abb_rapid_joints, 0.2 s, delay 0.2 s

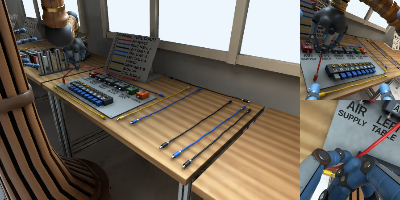R joints -70 12 13 87 -1 -99 168, 346 233 110, -3 1 -100, -34 -94 1, 2, tips 0 -10 178, -26 0 114, 0 12 180, 12 0 157. L joints 13 -56 33 98 126 -90 33, 122 297 244, 84 -55 2, -19 -26 95, 195, tips 0 110 179, 110 0 179, 0 -109 179, -109 0 179. Torso joints 622. Camera -220 -1006 505, 63 64 -44, 72 -70 0
T_ROB_R: MoveAbsJ [-70.1,12.0,12.6,87.1,-0.7,-99.5,167.6], vmax, fine, tool0;
T_ROB_R: g_MoveTo 2.4;
T_ROB_R: Set_thumb [0.0,-9.6,177.7];
T_ROB_R: Set_index [-25.8,-0.1,114.3];
T_ROB_R: Set_middle [-0.1,12.4,179.8];
T_ROB_R: Set_ring [11.5,-0.1,157.3];
T_ROB_L: MoveAbsJ [13.1,-55.8,32.9,97.9,125.8,-89.7,33.5], vmax, fine, tool0;
T_ROB_L: g_MoveTo 195.4;
T_ROB_L: Set_thumb [0.0,109.8,178.6];
T_ROB_L: Set_index [110.1,0.0,178.6];
T_ROB_L: Set_middle [0.0,-109.4,179.4];
T_ROB_L: Set_ring [-109.3,0.0,179.3];
Set_torso [622.4];

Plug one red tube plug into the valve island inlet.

T_ROB_R: MoveAbsJ [-67.9,12.3,13.4,84.2,-1.0,-96.6,164.5], vmax, fine, tool0;
T_ROB_R: g_MoveTo 0.0;
T_ROB_R: Set_thumb [0.0,-4.9,174.9];
T_ROB_R: Set_index [-26.2,-0.1,115.3];
T_ROB_R: Set_middle [-0.3,8.9,178.2];
T_ROB_R: Set_ring [13.8,-0.1,155.5];
T_ROB_L: Set_thumb [0.0,110.3,178.7];
T_ROB_L: Set_index [110.2,0.0,178.5];
T_ROB_L: Set_middle [0.0,-109.8,179.2];
T_ROB_L: Set_ring [-109.9,0.0,179.5];
